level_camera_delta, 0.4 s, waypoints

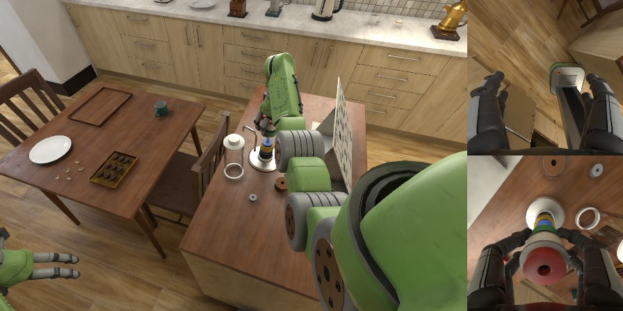R 138 615 648, 0 100 0, -86 0 -51, 38, tips 19 -27 146, 18 26 146, -18 26 146, -18 -28 146. L -451 601 115, 0 100 0, 88 0 47, 126, tips 18 74 147, 18 -74 147, -18 -74 147, -18 74 147. Base. Head -28 50. Camera 802, 0 77 64, 100 0 0

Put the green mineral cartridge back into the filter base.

R501528500500500500485t499513497i501482494m501482494r501519495 L500500500500500500500 B500500500 E501500
